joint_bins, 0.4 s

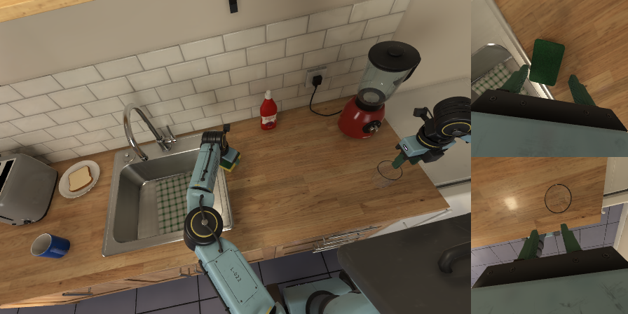R joints 111 51 -85 109 -71 105 -120, 396 -236 1129, 1 0 -100, 0 -100 0, 44. L joints 101 32 -114 53 111 -67 -26, 645 301 983, 24 -12 -96, -67 -74 -8, 80. Torso joints 270. Camera 144 257 1773, 53 1 -85, -18 -98 -13

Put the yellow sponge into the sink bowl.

128 128 128 128 128 128 128 102 107 119 139 97 138 130 115 186 128
